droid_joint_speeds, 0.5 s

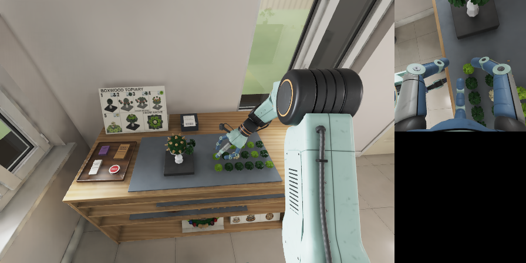R joints 27 33 97 43 61 6, 479 -95 939, 11 55 -82, 52 -74 -43, 49, tips 0 -33 146, 28 16 147, -28 17 146. Torso joints 269. Base. Head -20 42. Camera 51 181 1526, 70 -25 -67, -34 -94 0

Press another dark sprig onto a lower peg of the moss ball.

[-0.17, -0.05, -0.02, -0.65, -0.30, 0.81, 0.64, 0.000, -0.002, 0.000, 0.000, 0.000, 0.000, -0.002, 0.000, 0.000, 0.000, 0.000, 0.000, 0.000, 0.00, 0.00]
